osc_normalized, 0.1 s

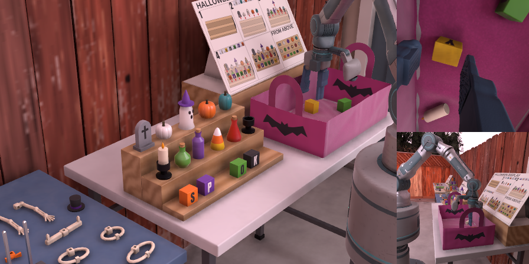R 483 -381 71, 0 0 -100, -98 20 0, 52. Base. Camera -345 1408 861, 54 -72 -43, -80 -60 -1

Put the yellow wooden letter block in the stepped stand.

[-0.003, 0.001, -0.003, 0.000, 0.000, 0.000, -0.16, 0.000, 0.000, 0.000]
